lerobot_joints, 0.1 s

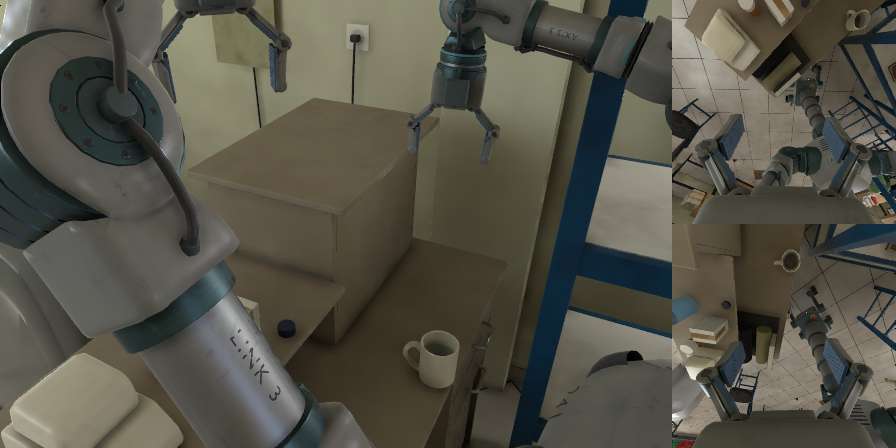R joints 127 11 -112 56 -50 98 -105, 551 -65 555, -2 6 -100, -55 -84 -4, 96. L joints 161 28 -133 66 -37 115 -154, 407 272 731, 0 0 -100, 0 -100 0, 96. Torso joints 455. Base. Camera -142 321 901, 82 -24 -51, -29 -96 -1
{"right_j1.pos": 127.3, "right_j2.pos": 10.6, "right_j3.pos": -111.5, "right_j4.pos": 56.1, "right_j5.pos": -49.7, "right_j6.pos": 98.1, "right_j7.pos": -104.6, "right_grip.pos": 100, "left_j1.pos": 160.9, "left_j2.pos": 28.4, "left_j3.pos": -132.8, "left_j4.pos": 66.2, "left_j5.pos": -37.4, "left_j6.pos": 115.2, "left_j7.pos": -153.8, "left_grip.pos": 100, "t1.pos": 454.7, "forward.pos": 0.0, "left.pos": 0.0, "turn_left.pos": 0.0}

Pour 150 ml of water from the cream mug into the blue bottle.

{"right_j1.pos": 117.3, "right_j2.pos": 11.7, "right_j3.pos": -112.6, "right_j4.pos": 56.7, "right_j5.pos": -57.0, "right_j6.pos": 89.4, "right_j7.pos": -93.7, "right_grip.pos": 100, "left_j1.pos": 161.0, "left_j2.pos": 28.4, "left_j3.pos": -132.8, "left_j4.pos": 66.3, "left_j5.pos": -37.4, "left_j6.pos": 115.3, "left_j7.pos": -153.7, "left_grip.pos": 100, "t1.pos": 454.7, "forward.pos": 0.1, "left.pos": 0.0, "turn_left.pos": 0.0}
